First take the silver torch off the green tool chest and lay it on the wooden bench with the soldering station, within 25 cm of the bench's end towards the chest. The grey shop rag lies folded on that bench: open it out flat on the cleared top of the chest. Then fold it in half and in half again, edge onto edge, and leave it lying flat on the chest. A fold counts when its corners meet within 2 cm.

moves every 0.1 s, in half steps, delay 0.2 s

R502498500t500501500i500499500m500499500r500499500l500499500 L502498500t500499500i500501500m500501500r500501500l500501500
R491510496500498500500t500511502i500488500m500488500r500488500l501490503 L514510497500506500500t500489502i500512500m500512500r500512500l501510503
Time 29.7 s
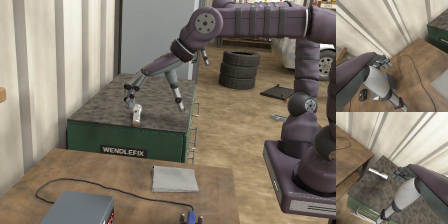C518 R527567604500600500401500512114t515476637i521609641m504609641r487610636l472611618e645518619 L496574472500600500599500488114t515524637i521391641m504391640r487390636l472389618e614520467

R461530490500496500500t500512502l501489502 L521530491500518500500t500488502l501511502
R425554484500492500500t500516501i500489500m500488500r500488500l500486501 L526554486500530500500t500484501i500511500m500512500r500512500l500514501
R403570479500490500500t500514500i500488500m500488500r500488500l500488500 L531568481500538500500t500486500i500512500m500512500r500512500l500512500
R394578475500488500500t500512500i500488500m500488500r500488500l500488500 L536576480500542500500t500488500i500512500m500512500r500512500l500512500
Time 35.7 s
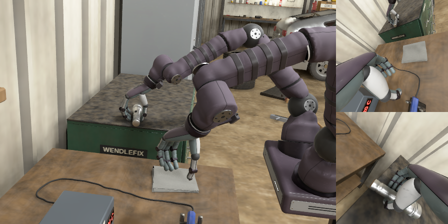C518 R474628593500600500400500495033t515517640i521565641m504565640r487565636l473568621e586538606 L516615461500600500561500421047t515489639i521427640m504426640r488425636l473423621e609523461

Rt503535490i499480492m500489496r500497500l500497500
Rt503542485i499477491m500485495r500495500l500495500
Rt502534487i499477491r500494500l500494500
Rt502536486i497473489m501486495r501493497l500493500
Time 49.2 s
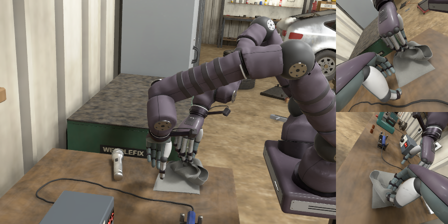C518 R529637524501600500447500415001t515535639i521551641m504551640r487546636l473547621e595529601 L504635497500600500500500400047t515489639i521427640m504426640r488425636l473423621e580537467

Rt502519493
hold
Rl500499500
R500498502 L504496499
R491498514500492500500 L506486482500492500500
R478496530500484500500 L511470459500482500500
R463496545500476500500 L515458437498472502500
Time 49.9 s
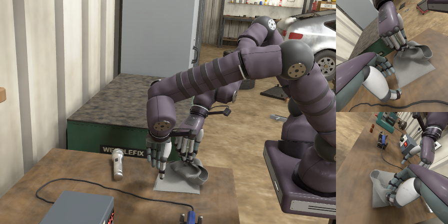C518 R529637524501600500447500415001t515535639i521551641m504550641r487545637l473546621e596529601 L504635497500600500500500400047t515489639i521427640m504426640r488425636l473423621e580537467

R458494552500470500500 L518450426498468502500
R456498559498468500500 L520452418498466500500
R459506563498468500500e458580585 L522456415500466500500
R462518568498472500500e464578576 L522460415500468500500
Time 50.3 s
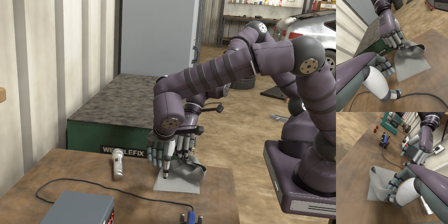C518 R524636530500600501458501409001t515535639i521551641m504550641r487545637l473546621e590536612 L505629488499600500513500401047t515489639i521427640m504426640r488425636l473423621e586533465

R466528569500474500500 L520464418500468500500
R472532566500476500500 L520466426500472500500
R476530559500478500500 L518472433500474500500
R480526549500482500500 L516476445500478500500
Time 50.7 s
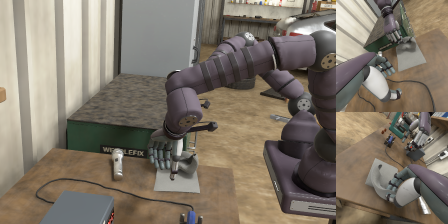C518 R517639541500600500474500403001t516535639i521551641m504550641r487545636l473546621e584549626 L508622474499600500532500405047t515489639i521427640m504426640r488425636l473423621e595529462

R484520540500486500500 L513480456500482500500
R492512526 L510486471500488500500
R497506515500496500500
hold
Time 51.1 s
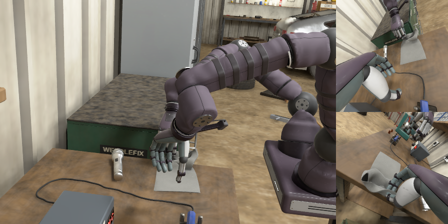C518 R513643550500600500486500401001t516535639i521551641m504550641r487544636l473546621e581558632 L511618463499600500545500411047t515489639i521427640m504426640r488425636l473423621e600527460

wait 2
R502498500
Rt501516494i499489495m500495497r500502500l500502500
R502496502t500502498i499501498m500506499r499511501l500508501
R501494504t499484501i500516500m500516500r500520501l500520501
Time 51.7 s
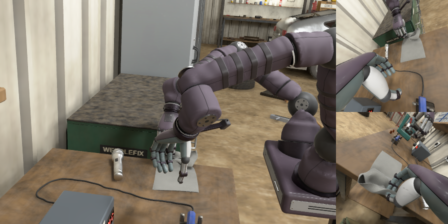C518 R512644551500600500488500401001t516535639i521551641m504550641r487544636l473546621e580559633 L511617461499600500547500412047t515489639i521427640m504426640r488425636l473423621e601527460

R501494506t499476501i500522500m500516500r500522500l500523500
R501494506t500477501i500519500m500517500r501514499
R503494505t500489500i500508500r500511499l500509499
R503494505m500505500l500506499
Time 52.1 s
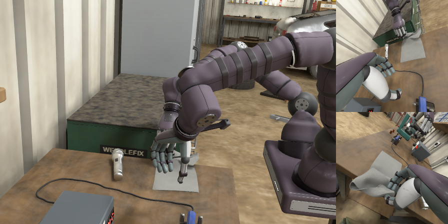C518 R512644552500600500488500401028t515521640i521565641m504564640r487564637l473565622e581559633 L511617461499600500547500412047t515489639i521427640m504426640r488425636l473423621e601527460

R503494505
R503484505
R503466503
R500444492500498500500
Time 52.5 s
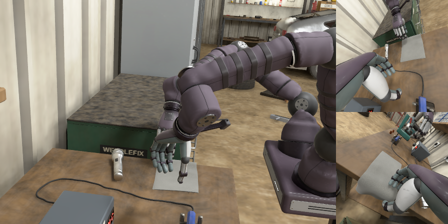C518 R513643553500600500487500401048t515510640i521574641m504574640r487574636l473576620e581558634 L511617461499600500547500412047t515489639i521427640m504426640r488425636l473423621e601527460

R498426474500496500500
R494428444500492500500
R491448412500490500500
R489476386500486500500
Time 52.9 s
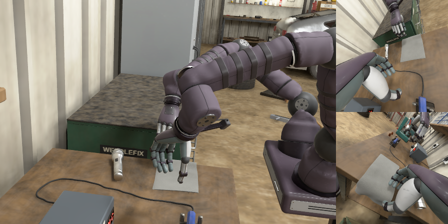C518 R512636551500600500488500401048t515510640i521573641m504574640r487575636l473576620e582556633 L511617461499600500547500412047t515489639i521427640m504426640r488425636l473423621e601527460

R486490372500484500500e437532412
R485502370500486500500e438540407
R485512376500490500500
R487524386500494502500
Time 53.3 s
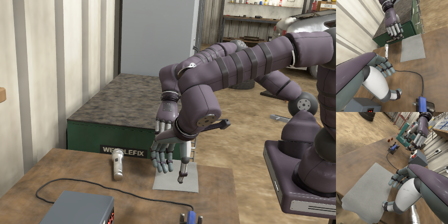C518 R510629534500600500496500400048t515510640i521573641m504574640r487575636l473576620e575557621 L511617461499600500547500412047t515489639i521427640m504426640r488425636l473423621e601527460

R490530400
R491532414
R493528430
R494520448
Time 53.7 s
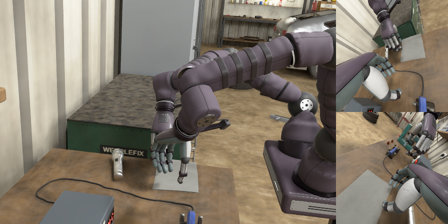C518 R507633514500600501501501400048t515510640i521573641m504574640r487575636l473576620e567563606 L511617461499600500547500412047t515489639i521427640m504426640r488425636l473423621e601527460

R497510470
hold
hold
hold
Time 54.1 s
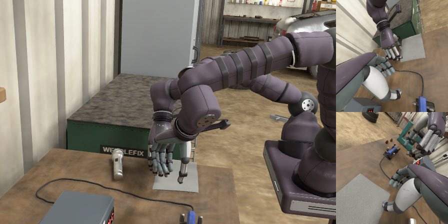C518 R505637504500600501501501400048t515510640i521573641m504574640r487575636l473576620e564567597 L511617461499600500547500412047t515489639i521427640m504426640r488425636l473423621e601527460

R501522506500502500500
R498544509498506500500
R498560509
R499556506498506500500
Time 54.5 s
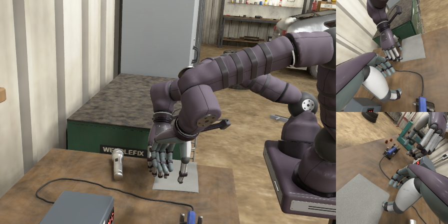C518 R505639504500600500500500400048t515510640i521573641m504574640r487575636l473576620e564567597 L511617461499600500547500412047t515489639i521427640m504426640r488425636l473423621e601527460

R503544503
R503534503
R500520502
R502510502
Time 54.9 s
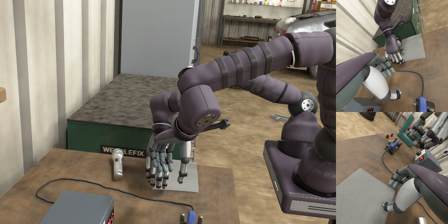C518 R505648504500600500497500400048t515510640i521573641m504574640r487575636l473576620e563570597 L511617461499600500547500412047t515489639i521427640m504426640r488425636l473423621e601527460

R502504502
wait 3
Rt500506500i500494500m500496500r500494500l500495500
hold
Ri500494499m500496500r500494500l500495500
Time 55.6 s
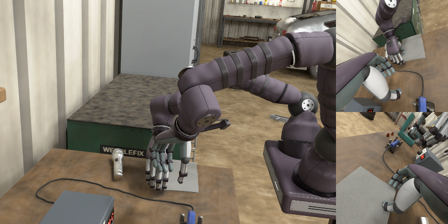C518 R505649504500600500497500400048t515510639i521573641m504574640r487575636l473576620e563571597 L511617461499600500547500412047t515489639i521427640m504426640r488425636l473423621e601527460

Ri500494499m500496500r500494500l500495500
Ri500495500m500496500r500494500l500495500
R502502502t500499500i500496500m500496500r500494500l500496500
Ri500496500m500496500r500494500l500496500
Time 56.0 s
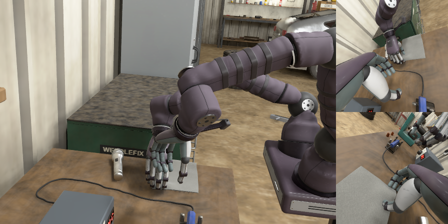C518 R505649505500600500497500400039t515513640i521566640m504568640r487567636l473570620e563571597 L511617461499600500547500412047t515489639i521427640m504426640r488425636l473423621e601527460

Ri500495500m500496500r500494500l500496500
Rm500496500r500494500l500496500
R502504502i500495500m500496500r500494500l500496500
Ri500495500m500496500r500494500l500496500
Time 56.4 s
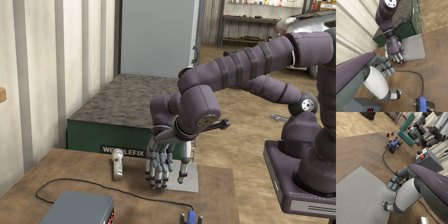C518 R505649504500600500497500400035t515512639i521560640m504563640r487559636l473564620e563571597 L511617461499600500547500412047t515489639i521427640m504426640r488425636l473423621e601527460

Ri500495500m500496500r500494500l500496500
Rt500501500i500495500m500496500r500494500l500496500
R503502503i500495500m500496500r500494500l500496500
Ri500494500m500496500r500494499l500496500
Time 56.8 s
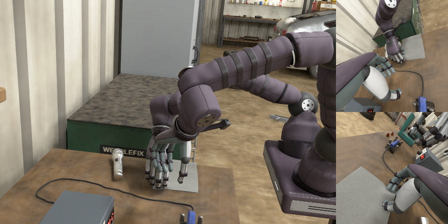C518 R505649504500600500497500400030t515511639i521555641m504558640r487551636l473559620e563571597 L511617461499600500547500412047t515489639i521427640m504426640r488425636l473423621e601527460

Ri499494499m500496500r500495499l500496500
R502504502i499493499m500496500l500496500
Ri500493499m500495500l500496500
Ri500495500m500495500l500496500
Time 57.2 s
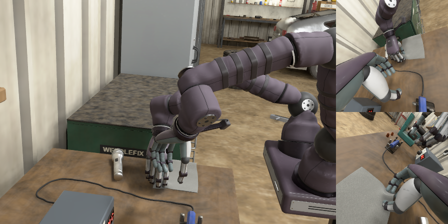C518 R505649504500600500497500400025t515511640i521550641m504553640r487544636l472553620e563571597 L511617461499600500547500412047t515489639i521427640m504426640r488425636l473423621e601527460

Ri500496500m500495500l500496500
Rm500495500l500496500
Rm500495500l500497500
Rt500510499i499496498m500500499
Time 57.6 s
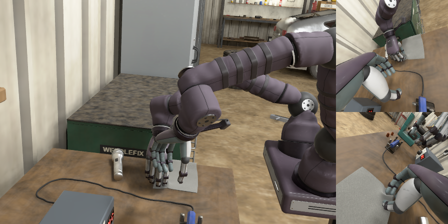C518 R505649504500600500497500400018t516512639i521543641m504547640r487542635l472548620e563571597 L511617461499600500547500412047t515489639i521427640m504426640r488425636l473423621e601527460

Rt500519498i499492496m500499498
Rt501526496i498490495m500497498
R504502501t501522495i498492496m500495498
Rt501519495m500494498
